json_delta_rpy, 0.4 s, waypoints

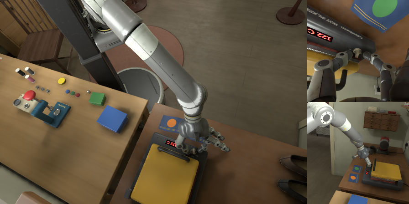R 190 -785 77, -15 -44 -89, 96 -28 -2, 28, tips 0 -27 176, 30 125 157, 0 24 178, -30 124 157. Camera 77 -901 834, 5 47 -88, 92 -37 -15

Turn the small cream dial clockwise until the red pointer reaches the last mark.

{"arm": {"position": {"x": 0.5, "y": -1.0, "z": 0.3}, "grip": 0.14, "thumb": {"thumb_x": 0.0, "thumb_y": 5.0, "thumb_z": 0.0}, "index": {"index_x": 0.0, "index_y": -0.1, "index_z": 0.1}, "middle": {"middle_x": 0.0, "middle_y": -6.0, "middle_z": 0.0}, "ring": {"ring_x": 0.0, "ring_y": 0.3, "ring_z": -0.3}}}
